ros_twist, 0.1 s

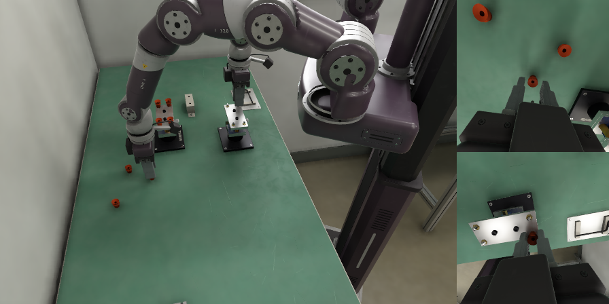R 350 -54 942, 1 0 -100, 50 -87 0, 19. L 515 252 860, 0 0 -100, 47 -88 0, 30. Base. Camera 74 808 1554, 25 -69 -68, -94 -34 -1

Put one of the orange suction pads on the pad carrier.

right_twist: {linear: {x: 0.000, y: 0.000, z: 0.000}, angular: {x: 0.00, y: 0.00, z: 0.00}}
right_gripper: {position: 0.032}
left_twist: {linear: {x: 0.000, y: 0.000, z: 0.000}, angular: {x: 0.00, y: 0.00, z: 0.00}}
left_gripper: {position: 0.030}
cmd_vel: {linear: {x: 0.000, y: 0.000}, angular: {z: 0.00}}
